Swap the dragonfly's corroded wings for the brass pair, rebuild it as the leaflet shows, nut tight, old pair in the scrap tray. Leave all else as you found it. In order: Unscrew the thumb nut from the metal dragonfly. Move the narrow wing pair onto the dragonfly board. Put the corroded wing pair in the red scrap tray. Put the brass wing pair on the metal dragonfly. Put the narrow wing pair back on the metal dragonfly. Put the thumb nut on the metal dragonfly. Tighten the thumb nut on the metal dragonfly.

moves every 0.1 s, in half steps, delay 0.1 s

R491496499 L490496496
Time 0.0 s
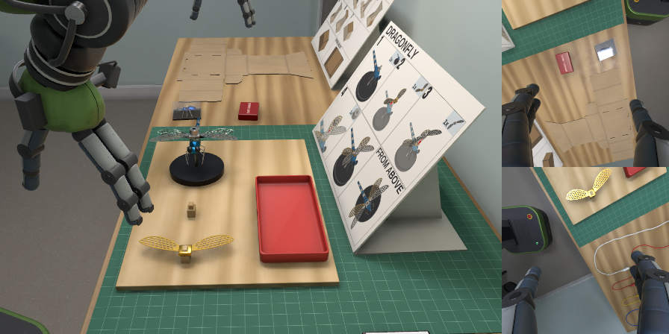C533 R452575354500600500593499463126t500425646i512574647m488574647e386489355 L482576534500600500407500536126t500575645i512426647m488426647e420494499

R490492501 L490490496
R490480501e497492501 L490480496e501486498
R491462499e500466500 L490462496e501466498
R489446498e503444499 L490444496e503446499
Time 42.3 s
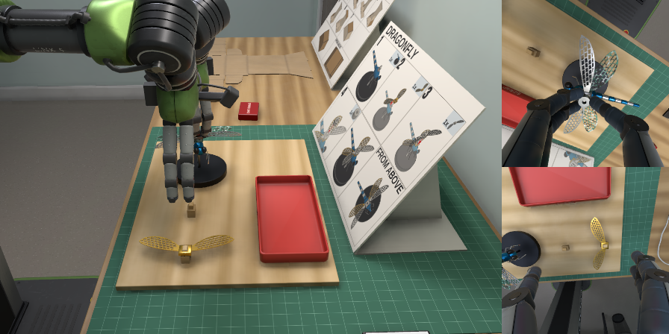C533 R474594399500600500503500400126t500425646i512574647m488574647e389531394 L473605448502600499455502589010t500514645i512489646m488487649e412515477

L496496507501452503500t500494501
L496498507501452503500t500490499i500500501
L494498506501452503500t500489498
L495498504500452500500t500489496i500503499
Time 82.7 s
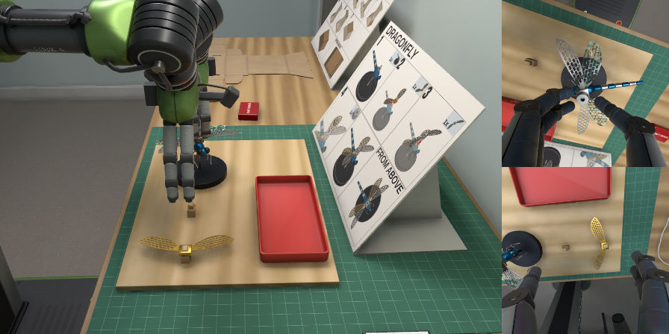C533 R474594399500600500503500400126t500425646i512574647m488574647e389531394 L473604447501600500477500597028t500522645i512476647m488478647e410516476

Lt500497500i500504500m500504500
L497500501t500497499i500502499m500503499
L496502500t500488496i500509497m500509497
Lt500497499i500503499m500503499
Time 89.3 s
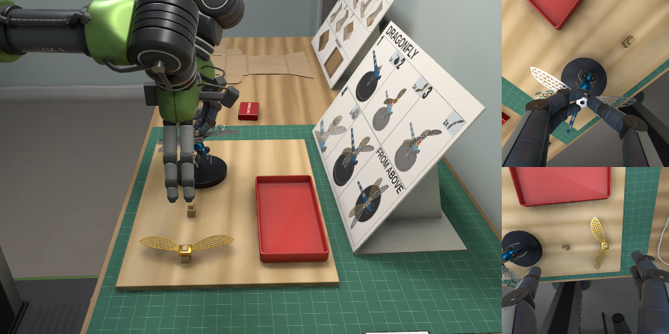C533 R474594399500600500503500400126t500425646i512574647m488574647e389531394 L473604446499600501426500433005t500511643i512489645m488487645e410520489

L499496502500454500500
L499496502498454499500
L499496502500454500500i500515493m500521490
L499496502498454499500
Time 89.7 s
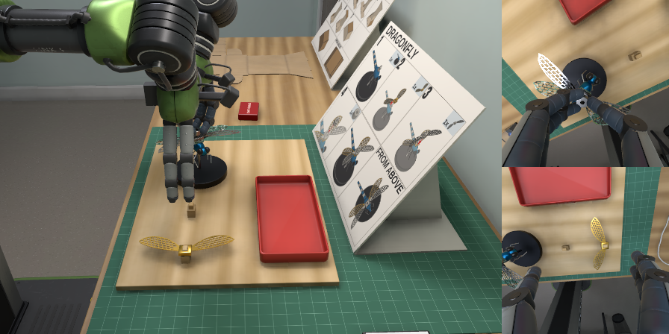C533 R474594399500600500503500400126t500425646i512574647m488574647e389531394 L473604446498600501447500415005t500511643i512489645m488487645e406523491

L499496502500454500500
L499496502498454499500
L499496502500454500500
L499496502500454500500
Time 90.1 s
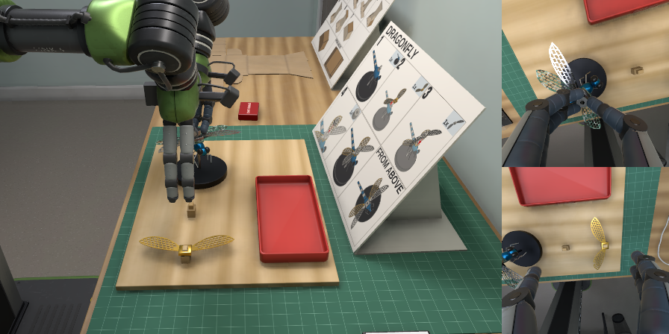C533 R474594399500600500503500400126t500425646i512574647m488574647e389531394 L473604446498600500471499404005t500511643i512489645m488487645e401525493

L499496502500454500500
L499496502498454499500
L499496502499454497500
L498496503499456497500
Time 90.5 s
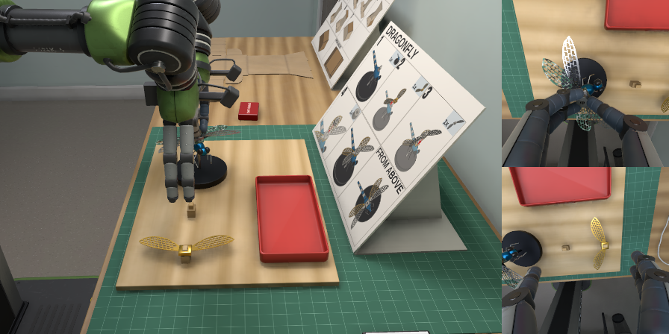C533 R474594399500600500503500400126t500425646i512574647m488574647e389531394 L473604446498600499498499400005t500511643i512489645m488487645e397527495

L498496503500456500500
L498496503500456500500
L499496502500456500500
L498496503500456500500
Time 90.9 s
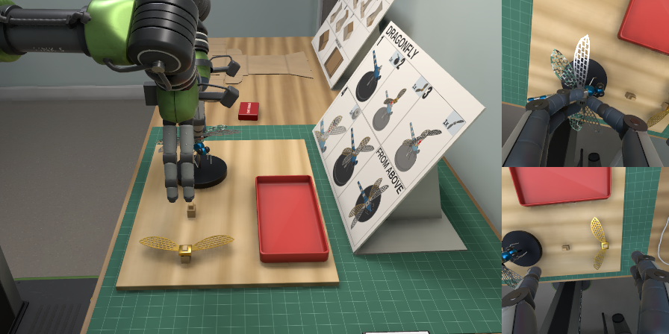C533 R474594399500600500503500400126t500425646i512574647m488574647e389531394 L473604446498600499524499403005t500511643i512489645m488487645e392528496

L498496503498458499500
L498496503498458499500
L496496502501460498500t500481490i500513494m500520490
L496496502501460498500t500483492i500511496m500518492
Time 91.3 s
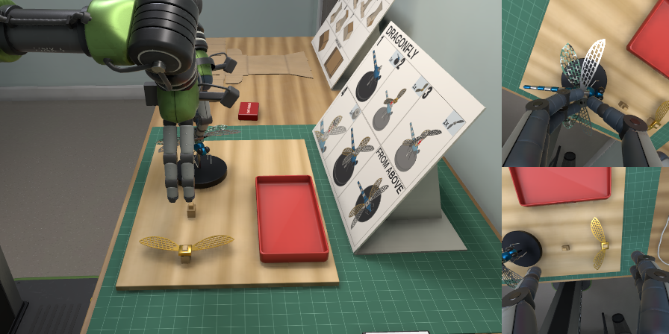C533 R474594399500600500503500400126t500425646i512574647m488574647e389531394 L474604446499600498547499412005t500511643i512490645m488487645e389530497

L497496501500460500500t500482491i500512495m500519491
L497496501500460500500t500480489i500514494m500520490
L496496502500464500500t500478488i500515493m500521489
L496496502500474500500i500516493m500522489
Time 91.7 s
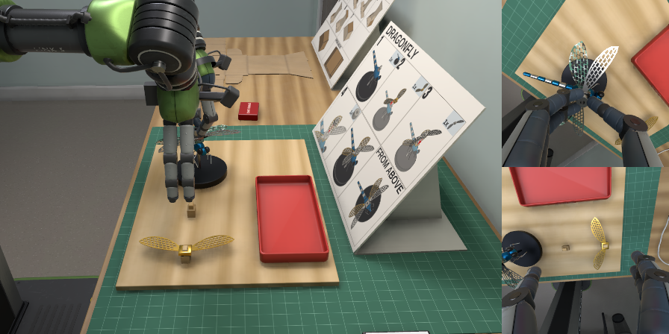C533 R474594399500600500503500400126t500425646i512574647m488574647e389531394 L474604446499600498567499425006t500511643i512489645m488487645e386530497

hold
hold
hold
hold
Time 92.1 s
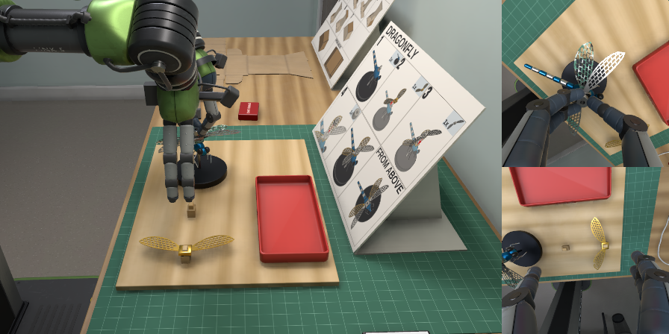C533 R474594399500600500503500400126t500425646i512574647m488574647e389531394 L474604446499600498575499434005t500511643i512490645m488488645e385530497

hold
L494494501
L496494502
hold
hold
L497492501
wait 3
Lt500488495i500508497m500512496
Lt500501500i500501500m500501500
Lt500501500i500499500m500499500
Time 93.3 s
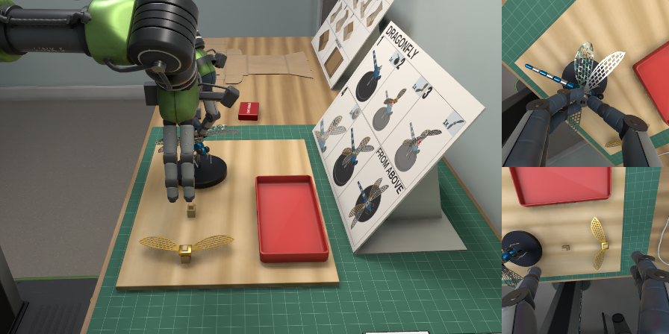C533 R474594399500600500503500400126t500425646i512574647m488574647e389531394 L473604446499600498575499433006t500511644i512489645m488487646e385530497

Lt500502499i500497499m500498499
L496496502t500502499i500496499m500496499
Lt500508500i500490500m500492500
Lt500514501i500485501m500488501
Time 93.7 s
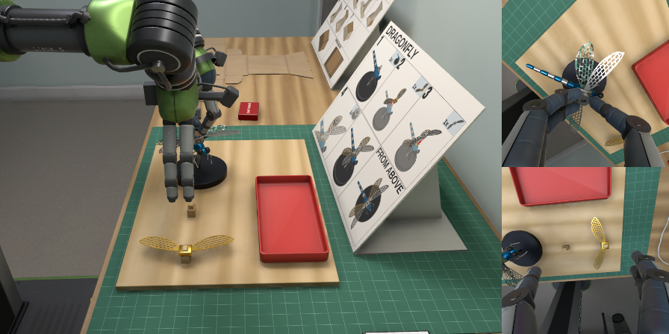C533 R474594399500600500503500400126t500425646i512574647m488574647e389531394 L473603446499600498575499433013t500515643i512486645m488484645e385530497

Lt500512502
Li500493501
Lt500503501
hold
